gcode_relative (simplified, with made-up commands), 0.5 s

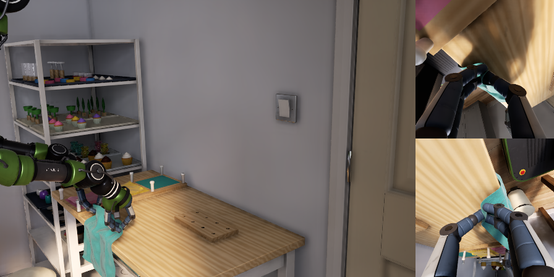R 380 -128 827, 16 31 -94, -93 38 -4, 0, tips 0 -6 143, 12 5 145, -12 5 145. L 380 79 827, 16 -30 -94, 76 -57 31, 0, tips 0 4 145, 12 -4 147, -12 -3 147. Base. Camera -136 -1302 1383, 59 78 -21, 80 -61 -3

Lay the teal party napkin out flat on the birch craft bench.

T1 G91 G1 X11.8 Y-0.6 Z-2.3 A-0.3 B0.7 C-0.1 S0.0
T2 G91 G1 X11.9 Y-1.0 Z-2.5 A-0.1 B0.8 C-0.4 S0.0
